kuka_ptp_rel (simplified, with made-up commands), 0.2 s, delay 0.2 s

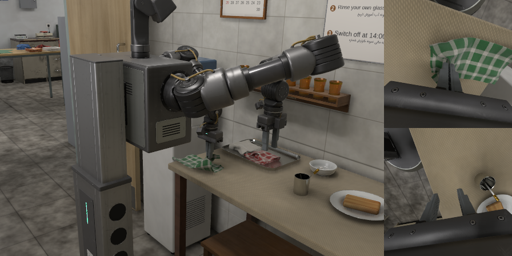R joints 118 43 -118 131 -71 11 86, 414 -284 211, 0 0 -100, 100 -1 0, 40. L joints 96 3 -117 108 -63 -2 15, 425 47 66, 0 0 -100, -5 100 0, 2. Torso joints 702. Base. Camera -636 -1086 689, 61 73 -31, 77 -64 2

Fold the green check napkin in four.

R: PTP_REL {A1 0.00, A2 -0.04, A3 0.01, A4 0.02, A5 0.00, A6 0.00, A7 0.06}
L: PTP_REL {A1 -0.46, A2 -1.44, A3 -1.04, A4 -1.50, A5 1.09, A6 0.00, A7 -0.01}
L: GRIP(1.2)
